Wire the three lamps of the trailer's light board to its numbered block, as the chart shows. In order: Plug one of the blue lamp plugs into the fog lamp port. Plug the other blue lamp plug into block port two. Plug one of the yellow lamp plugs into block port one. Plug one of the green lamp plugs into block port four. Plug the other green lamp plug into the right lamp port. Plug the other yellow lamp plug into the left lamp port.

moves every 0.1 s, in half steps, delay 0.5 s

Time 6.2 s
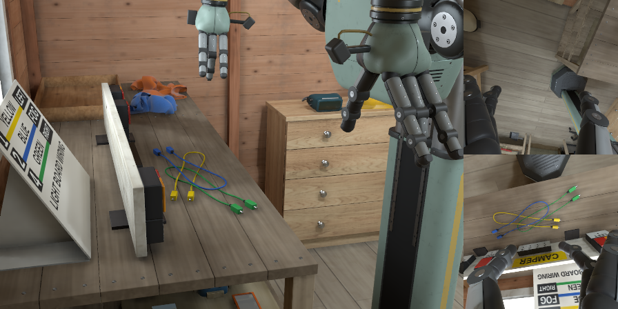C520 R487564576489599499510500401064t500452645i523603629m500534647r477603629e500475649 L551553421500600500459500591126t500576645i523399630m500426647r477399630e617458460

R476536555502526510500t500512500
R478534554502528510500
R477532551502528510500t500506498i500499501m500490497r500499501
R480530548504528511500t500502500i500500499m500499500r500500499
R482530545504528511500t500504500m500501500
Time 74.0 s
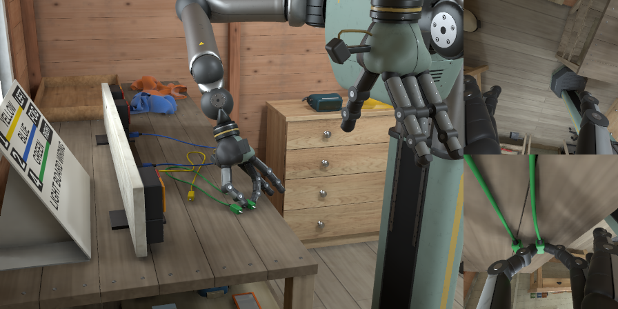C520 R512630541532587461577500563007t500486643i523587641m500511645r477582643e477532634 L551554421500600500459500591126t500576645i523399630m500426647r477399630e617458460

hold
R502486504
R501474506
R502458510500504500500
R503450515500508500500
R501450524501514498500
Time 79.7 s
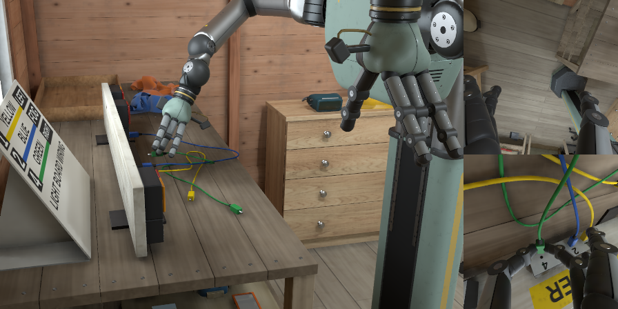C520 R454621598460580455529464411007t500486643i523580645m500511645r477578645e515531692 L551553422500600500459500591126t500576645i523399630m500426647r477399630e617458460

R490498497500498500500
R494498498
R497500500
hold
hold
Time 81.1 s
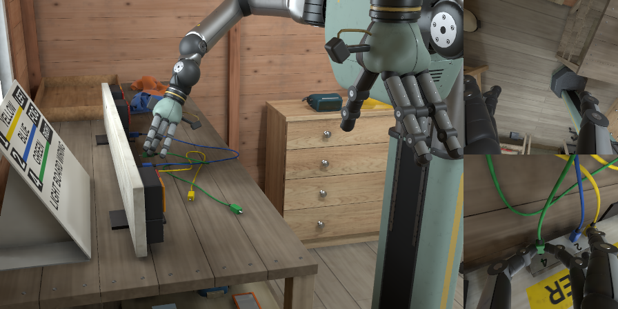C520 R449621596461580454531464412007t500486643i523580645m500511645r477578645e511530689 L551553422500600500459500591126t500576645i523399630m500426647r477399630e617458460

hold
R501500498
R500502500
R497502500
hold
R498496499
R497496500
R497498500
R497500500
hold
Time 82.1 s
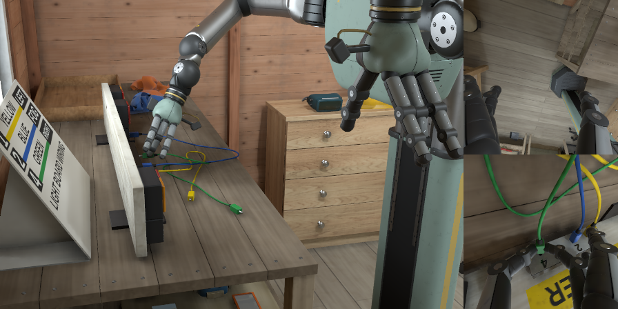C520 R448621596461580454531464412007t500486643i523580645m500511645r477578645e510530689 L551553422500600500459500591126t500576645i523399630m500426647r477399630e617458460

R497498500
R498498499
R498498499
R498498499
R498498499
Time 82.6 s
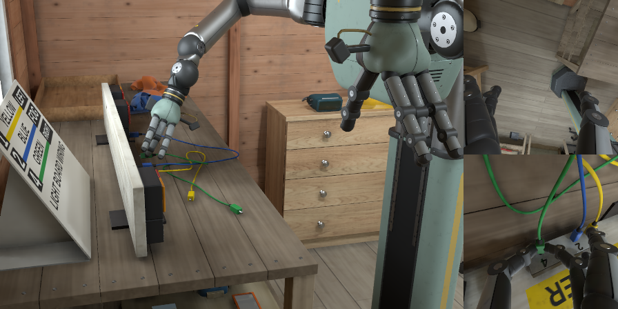C520 R447621596461580454531464412007t500486643i523580645m500511645r477578645e510530688 L551553422500600500459500591126t500576645i523399630m500426647r477399630e617458460

R498498499
R496498499
R494498498
R494498498500500500500
R494498498
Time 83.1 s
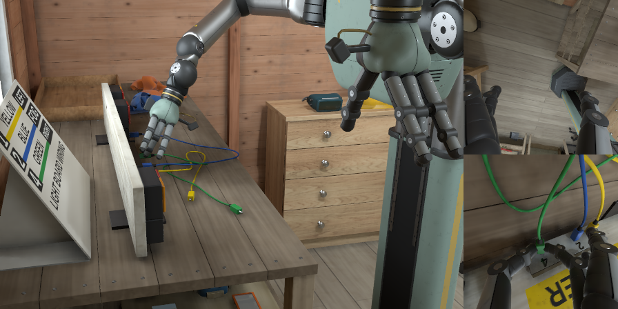C520 R446621596461580454531464412007t500486643i523580645m500511645r477578645e509530688 L551553422500600500459500591126t500576645i523399630m500426647r477399630e617458460

R494498498
R493496497
R493496497
R491496495
R490496497
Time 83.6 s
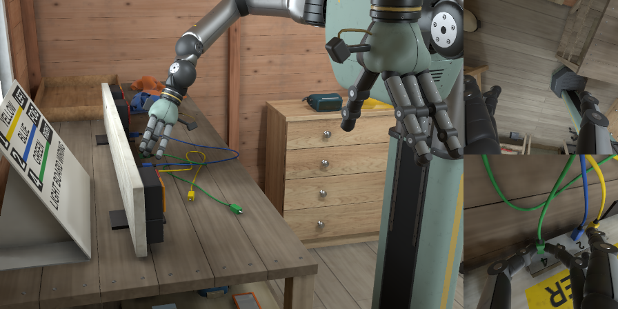C520 R446621596462580454531464412007t500486643i523580645m500511645r477578645e508530687 L551553422500600500459500591126t500576645i523399630m500426647r477399630e616458460

R490498497
R488498496
R487498497
R485496496
hold
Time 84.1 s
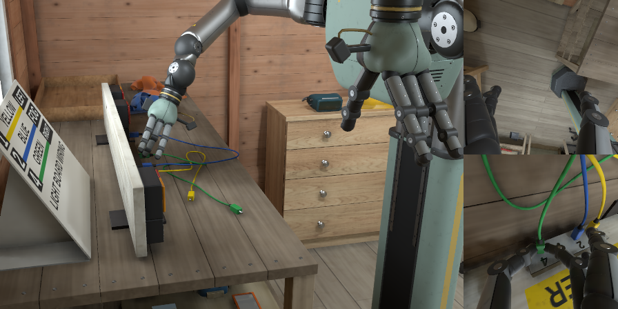C520 R445621595462580454530464412007t500486643i523580645m500511645r477578645e508530687 L551553422500600500459500591126t500576645i523399630m500426647r477399630e616458460

R490496497
R488496496
hold
R487498494
hold
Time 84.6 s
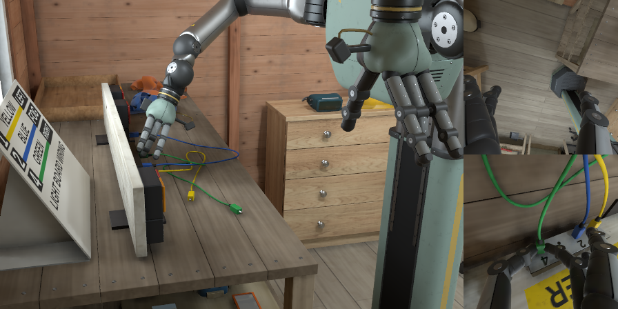C520 R444621595462580454531464412007t500486643i523580645m500511645r477578645e507530686 L551553422500600500459500591126t500576645i523399630m500426647r477399630e616458460

R500500500500500500500
R500498500
hold
hold
hold
hold
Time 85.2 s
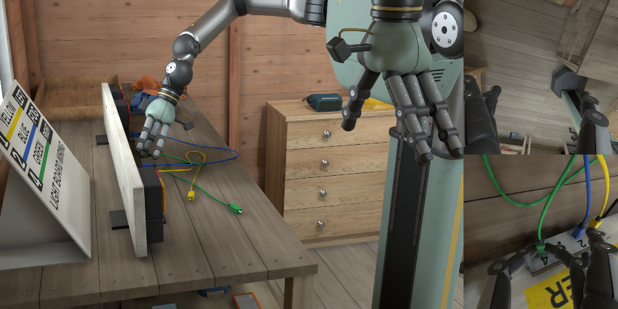C520 R444621595462580454531464412007t500486643i523580645m500511645r477578645e507530686 L551553422500600500459500591126t500576645i523399630m500426647r477399630e616458460

R501498498499500502500
R504498498
R506498499
hold
R506498499
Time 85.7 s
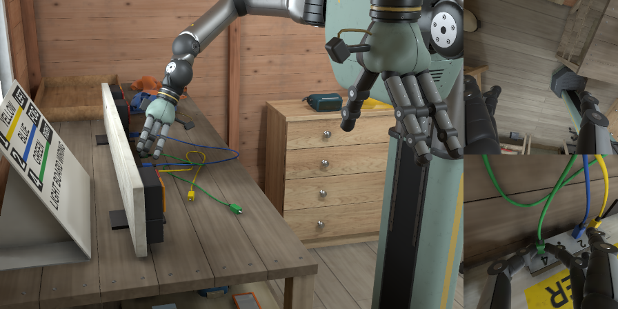C520 R444621595462581454531464412007t500486643i523580645m500511645r477578645e507530686 L551553422500600500459500591126t500576645i523399630m500426647r477399630e616458460

hold
hold
hold
hold
hold
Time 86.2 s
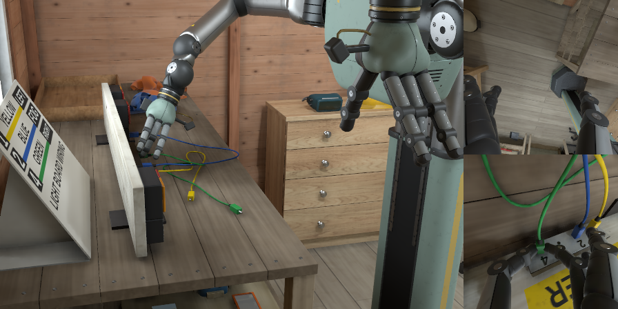C520 R445621595462580454531464412008t500486643i523580645m500512646r477578645e508530687 L551553422500600500459500591126t500576645i523399630m500426647r477399630e617458460

hold
R504498501t500510496m500483493
Rt500499500m500499500
R503500500m500501500
R502500501
Rt500500499m500500499
Rt500499500m500500499
R504496501t500495500i500501499m500504500r500502499
R506490505t500492501i500512493m500507500r500513493
R510480510t500493501i500517490r500518489
R512474514t500497501i500518488r500518488
R516470515m500502501r500512491
R517472517i500505496r500508494
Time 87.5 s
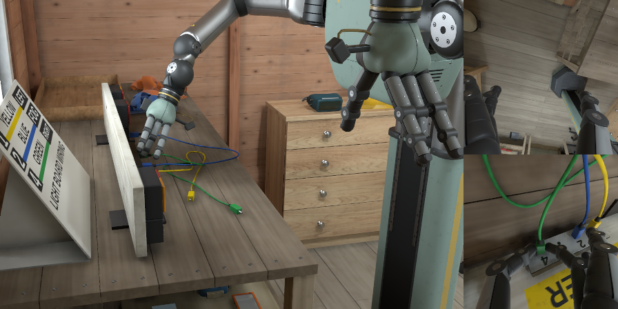C520 R445621595462580454531464412013t500484643i523580645m500514646r477578645e508530687 L551553422500600500459500591126t500576645i523399630m500426647r477399630e617458460

R512482510r500505496
hold
Ri500504496
Ri500503497r500502498
R504498501i500503497
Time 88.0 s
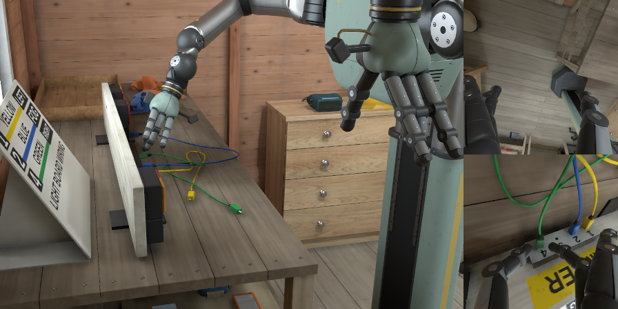C520 R448616599462580454531464412026t500477644i523596634m500521646r477598633e514530692 L551553422500600500459500591126t500576645i523399630m500426647r477399630e617458460

R512492497500498500500i500503498
R519484492502494501500
R527480483503486502500i500503497
R532480477503478502500
R535482472504472501500
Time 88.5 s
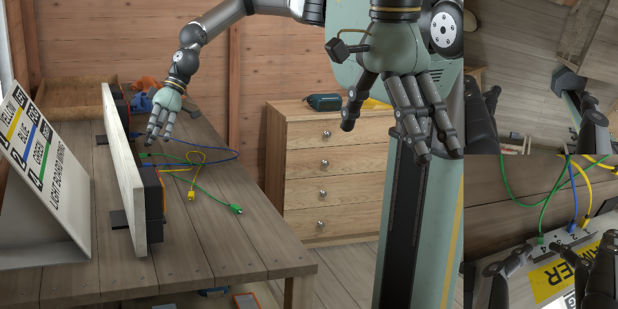C520 R448614599462580454531464412026t500478645i523599632m500521647r477600632e515530692 L551553422500600500459500591126t500576645i523399630m500426647r477399630e617458460

R538482469506468502500
R537484466505468504500
R539488464505468504500
R538492462505466504500
R536494462506468505500
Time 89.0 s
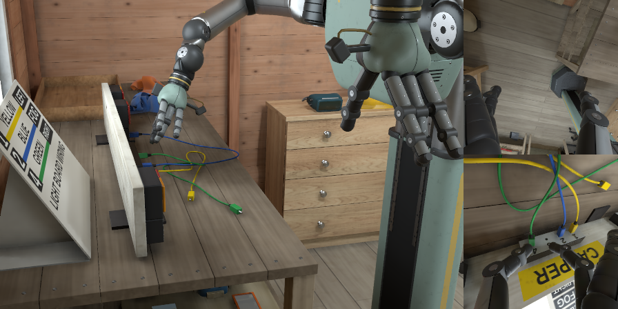C520 R455611595467581451542466416026t500478645i523602629m500521647r477600631e515529692 L551553422500600500459500591126t500576645i523399630m500426647r477399630e617458460

R534496461505468504500
R534496458505468504500e465486470
R532496459505468504500e464484471
R531494461503468505500e467484471
R533496462503468505500e466490465
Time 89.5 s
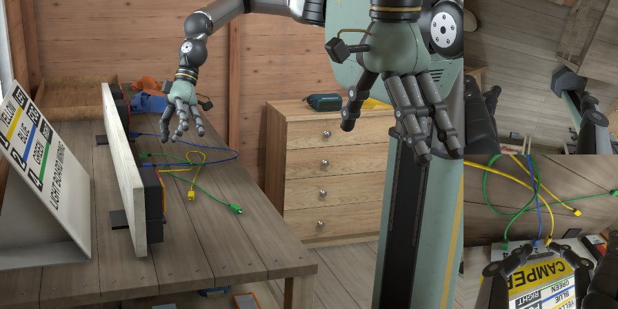C520 R465608586480582447567472431026t500478645i523603629m500521647r477601631e510528689 L551553422500600500459500591126t500576645i523399630m500426647r477399630e617458460

R534498461503466505500
R534504463503468505500
R536504462502468507500
R535502459501466506500
R532500459501466506500
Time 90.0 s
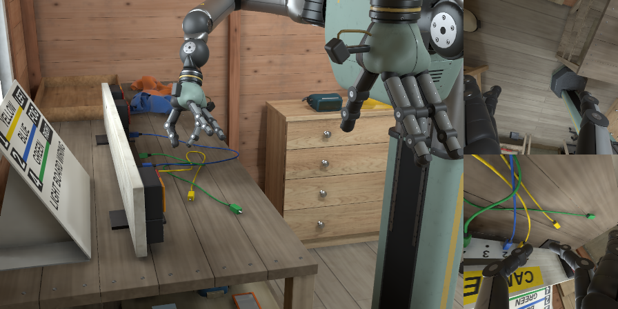C520 R474607575492584446586478453026t500478645i523603629m500521647r477601631e501524681 L551553422500600500459500591126t500576645i523399630m500426647r477399630e617458460

R530504460501468506500
R530506460499468507500e469492449
R531506461499468507500e470490448
R529506464501468506500
R529508464499468507500
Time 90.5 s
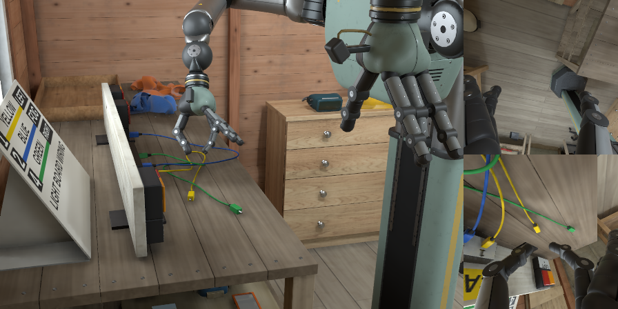C520 R483608564504585448597484482026t500478645i523603629m500521647r477601631e492523671 L551553422500600500459500591126t500576645i523399630m500426647r477399630e617458460

R529512464499468507500
R530512460498468506500
R531512458498468506500
R528516461498468506500
R526520464498468506500
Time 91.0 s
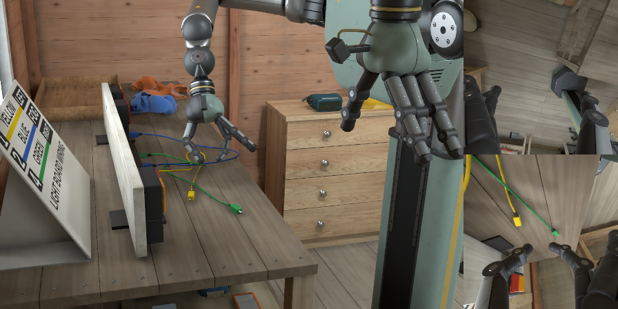C520 R491610553515586451599490512026t500478645i523603629m500521647r477601631e485522658 L551553421500600500459500591126t500576645i523399630m500426647r477399630e617458460

R521524468498470506500e484506443
R518528471498474506500e486506448
R516532477498480503500e489512456
R512534484499488502500
R509530492499496502500
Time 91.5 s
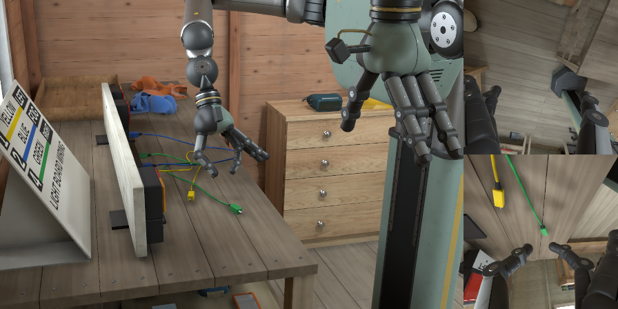C520 R499614542524586456591496542026t500478645i523603629m500521647r477601631e479523642 L551554421500600500459500591126t500576645i523399630m500426647r477399630e617458460

R505522497
R502512501
hold
hold
hold
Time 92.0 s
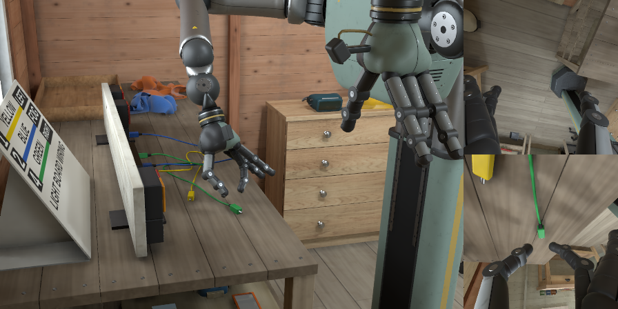C520 R503623536529587460581500558026t500478645i523603629m500521647r477601631e477526632 L551554421500600500459500591126t500576645i523399630m500426647r477399630e617458460

hold
hold
R499498504
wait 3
R502500501
R503502500
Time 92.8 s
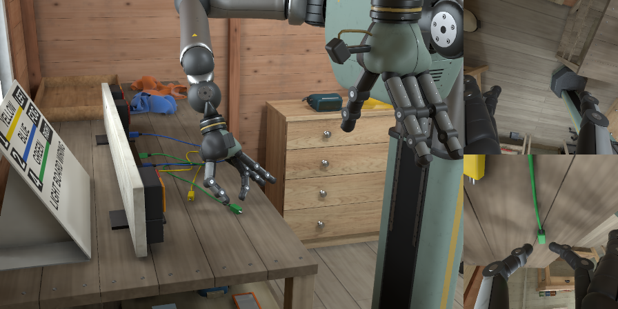C520 R503625535529587459582500558026t500478645i523603629m500521647r477601631e477527632 L551554421500600500459500591126t500576645i523399630m500426647r477399630e617458460

R506506499
R506508499
R506510499
R506510499500498500500
R504510501
R503508500
R503506500
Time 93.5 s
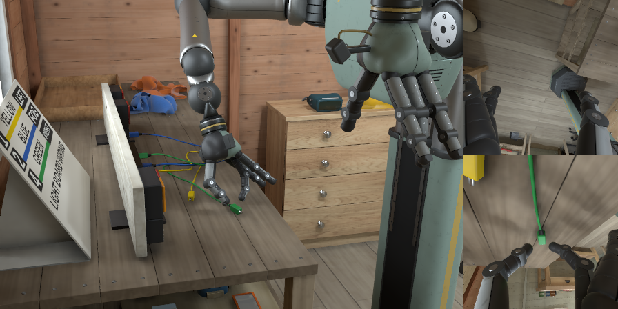C520 R504626535529587459582500558026t500478645i523603629m500521647r477601631e477528631 L551554421500600500459500591126t500576645i523399630m500426647r477399630e617458460

R503506500
R500504500
R500502500
hold
hold
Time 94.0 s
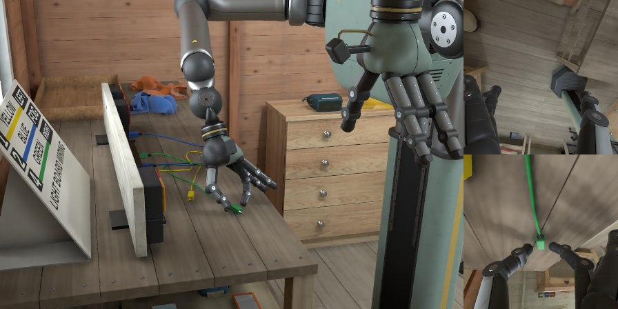C520 R505629534529587460581500559026t500478645i523603629m500521647r477601631e476530630 L551554421500600500459500591126t500576645i523399630m500426647r477399630e617458460

hold
Rt500503501m500496500r500502498
Rt500504501m500494500
Rt500505500
Rt500506500m500494500
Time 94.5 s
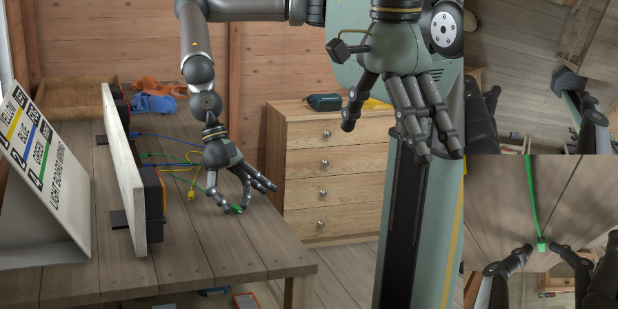C520 R505630534529587460581500559026t500478645i523603629m500521647r477601631e476531629 L551554421500600500459500591126t500576645i523399630m500426647r477399630e617458460

Rt500506500m500494500
Rt500505500m500494500
Rt500501499m500498499
Rt500509496i500498502m500486494r500501499
Rt500517492i500494505m500474486r500498501
Rt500523489m500467480r500495504
Rt500522489i500494505r500494504
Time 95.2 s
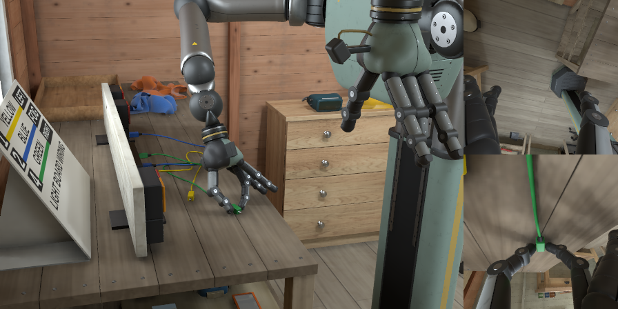C520 R505630534529587460581500558012t500484645i523603629m500514647r477600632e476531629 L551554421500600500459500591126t500576645i523399630m500426647r477399630e617458460

Ri500494505r500496503
Ri500493505m500467480r500497502
Ri500493505
Ri500493504
Ri500493504r500501499
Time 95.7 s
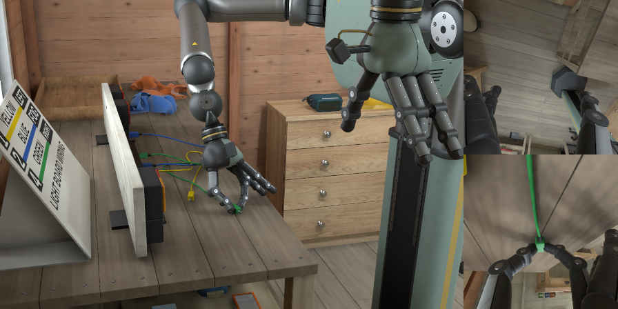C520 R505630534529587460581500558007t500486644i523598633m500512646r477594636e476531629 L551554421500600500459500591126t500576645i523399630m500426647r477399630e617458460

Ri500493504
R500494503i500493504
R499488502
R501478498i500494503
R504466495
R508456493500502500500i500497501
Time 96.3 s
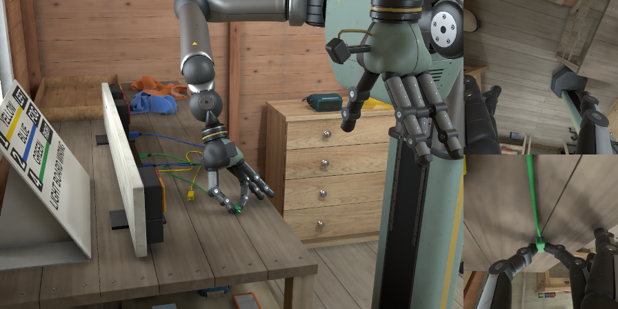C520 R505630534529587460581500559007t500486644i523588640m500512646r477586642e476531629 L551553421500600500459500591126t500576645i523399630m500426647r477399630e617458460

R510450490500506500500i500497501
R510448488500510500500e501470496
R513448487500512500500
R514450486500512500500
R515450484498514499500
